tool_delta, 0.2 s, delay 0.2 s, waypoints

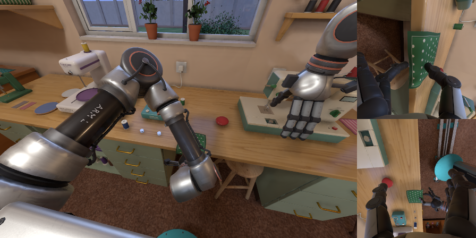R 336 258 288, 0 100 0, -19 0 -98, 126, tips 0 -75 145, 23 74 146, 0 74 147, -23 74 147. L 55 513 314, 16 57 80, 12 -82 56, 34, tips 0 26 145, 23 -103 129, 0 -25 146, -23 -103 129. Base. Camera 714, 0 68 73, 100 0 0

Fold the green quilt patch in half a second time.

R500500501499500500500t500499501i500500500m500499500r500500500 L500501503500500499492t500495500i500500500m500505500r500500500 B500500500
